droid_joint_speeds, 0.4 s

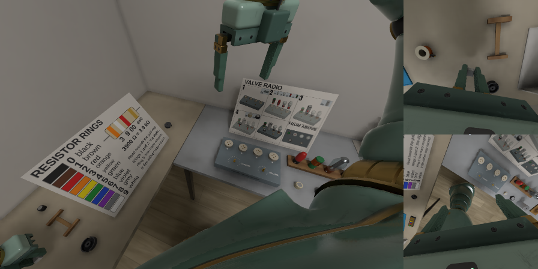R joints 130 54 -88 118 -107 135 -161, 342 -230 462, 0 0 -100, 0 -100 0, 110. L joints 61 88 -94 121 77 -66 89, 307 431 66, 11 5 -99, 45 -89 0, 17. Torso joints 376. Base. Camera 123 -32 608, 58 -26 -77, -41 -91 0

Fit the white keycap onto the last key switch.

[0.00, 0.00, 0.00, 0.00, 0.00, 0.00, 0.00, 0.00, -0.22, 0.75, -0.14, 0.32, -0.16, 0.65, -1.47, 0.88, 0.000, 0.000, 0.000, 0.000]
